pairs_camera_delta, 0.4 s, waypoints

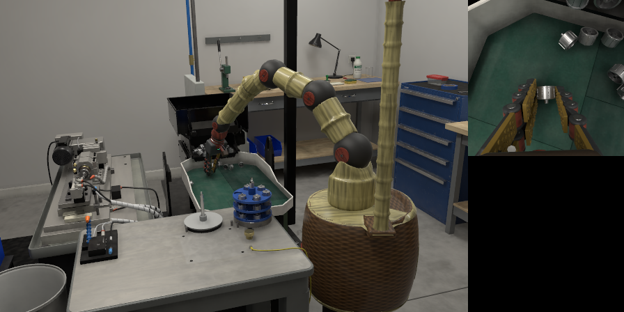R -115 67 2126, -21 77 61, 82 -20 54, 26. Base. Camera 690, -4 -95 -31

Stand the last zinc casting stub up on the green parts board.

position x=+7 y=-22 z=-51 rotation rx=-9.4 ry=+2.5 rz=-6.3 grip=-26 | base forward=+0 left=+0 turn_left=+0.0
